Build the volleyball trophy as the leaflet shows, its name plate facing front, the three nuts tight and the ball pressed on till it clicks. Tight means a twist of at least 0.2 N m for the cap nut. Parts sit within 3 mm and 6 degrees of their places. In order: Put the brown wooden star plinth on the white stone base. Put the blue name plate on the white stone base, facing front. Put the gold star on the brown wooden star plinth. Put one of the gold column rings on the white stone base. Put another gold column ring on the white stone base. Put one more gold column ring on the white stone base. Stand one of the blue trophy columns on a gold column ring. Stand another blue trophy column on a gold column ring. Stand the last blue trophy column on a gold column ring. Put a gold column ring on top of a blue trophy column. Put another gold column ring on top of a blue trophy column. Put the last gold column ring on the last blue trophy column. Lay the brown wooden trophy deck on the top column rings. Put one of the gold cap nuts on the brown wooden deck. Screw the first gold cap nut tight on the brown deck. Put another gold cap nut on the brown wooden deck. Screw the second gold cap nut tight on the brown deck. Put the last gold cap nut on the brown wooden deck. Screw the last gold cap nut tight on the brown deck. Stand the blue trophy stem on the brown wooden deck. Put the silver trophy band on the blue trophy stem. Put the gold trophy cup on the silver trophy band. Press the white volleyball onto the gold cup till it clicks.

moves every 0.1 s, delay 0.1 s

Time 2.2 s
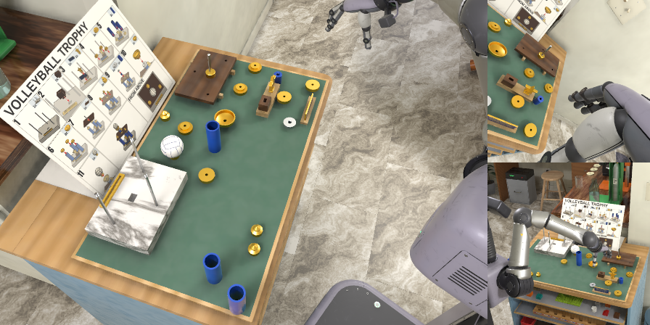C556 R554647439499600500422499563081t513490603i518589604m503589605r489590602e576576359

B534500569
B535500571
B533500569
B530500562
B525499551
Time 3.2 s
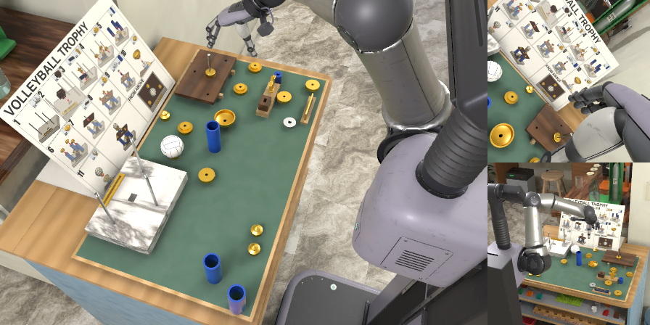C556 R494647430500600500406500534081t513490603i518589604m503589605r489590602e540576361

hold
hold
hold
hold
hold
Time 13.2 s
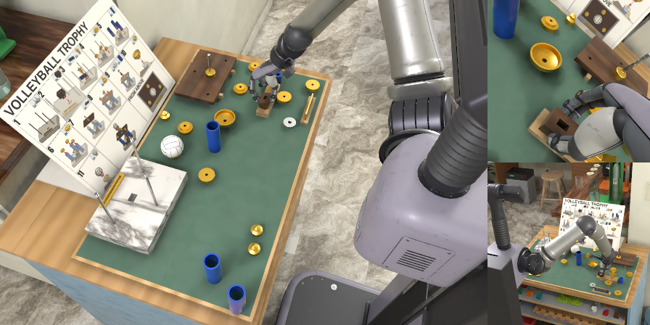C556 R513700444512596474408520533022t513522604i520556605m505557605r491534549e563594421

R497456496
R493451492t502515496r500501499
R485452484
R475459475
R467469467
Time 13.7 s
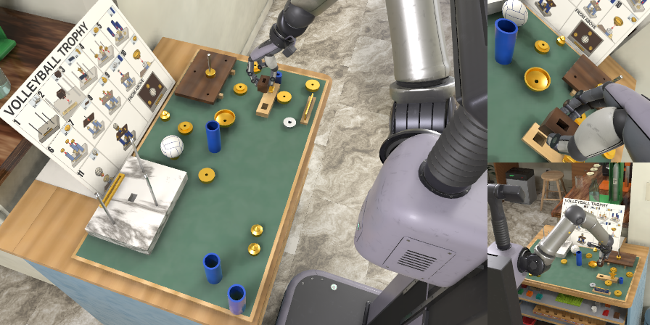C556 R510680440512596474408520533022t513522604i520556605m505557605r491536547e560580406

R462477464
R461481462
R461482462
R461481462
R461481462
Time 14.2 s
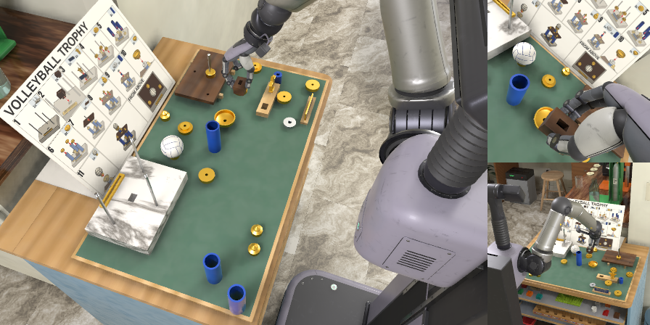C556 R494670425512596474408520533022t513522604i520556605m505557605r491536547e551575391

R461482462e478499464
R461482462
R461483461
R460483460
R460486461
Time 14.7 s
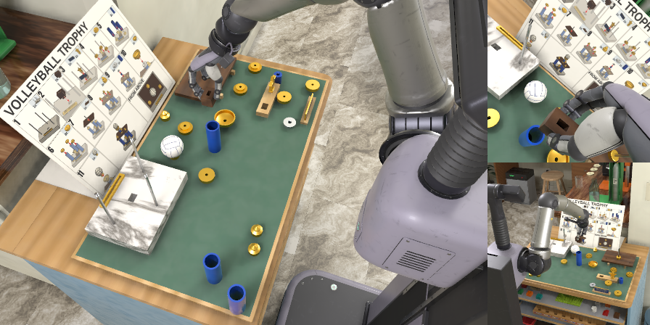C556 R477663409512596474408520533022t513522604i520556605m505557605r491536547e542575376

R459489461
R459493460
R459496459e482512483
R458497459e483512492
R457498460e482514499
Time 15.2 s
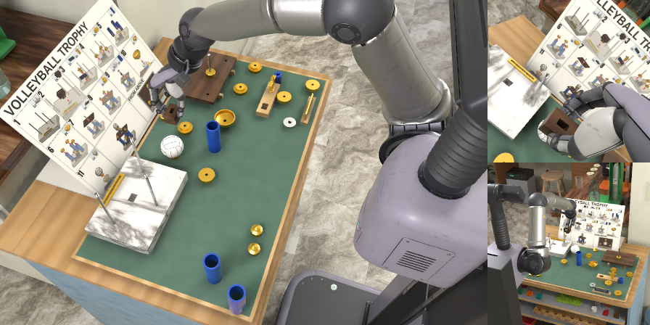C556 R458659392512596474408521533021t513522604i520556605m505557605r491536547e533580366

R456499461e480517500
R457499461e479520500
R460502463e479521500
R466506467e480522502
R476513476
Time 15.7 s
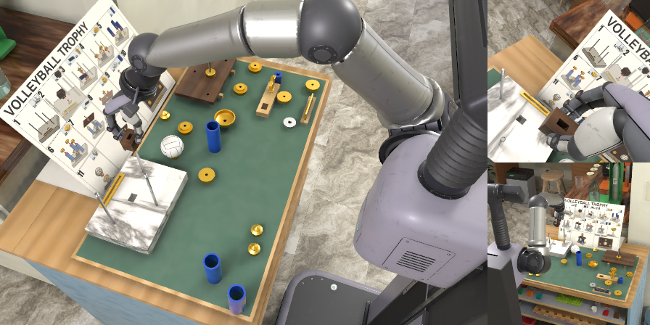C556 R440659375512596474408521533021t513522604i520556605m505557605r491536547e524589366

R487518487e488514506
R496519495
R500515498
R502510499
hold
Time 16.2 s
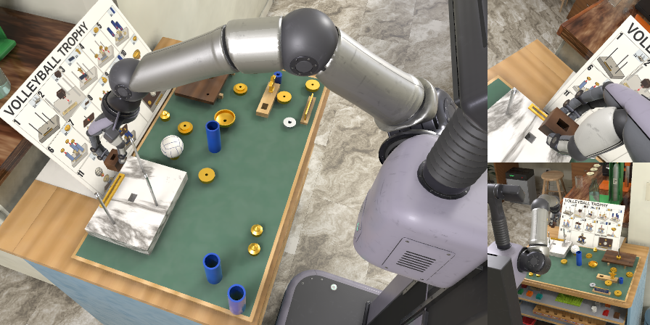C556 R435667371512596474408521533021t513522604i520556605m505557605r491536547e521593367

R501501499
hold
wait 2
R501501500
R501504500
R501508499
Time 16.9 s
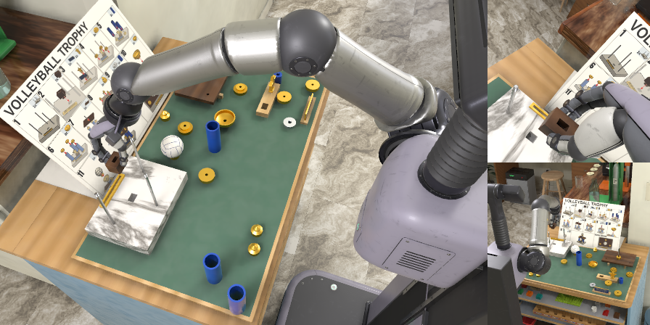C556 R435668371512596474408520533021t513522604i520556605m505557605r491536547e520593368

R500511499
R500515498500500501500
R500520498
R501524499501500501500
R501526500501500502500
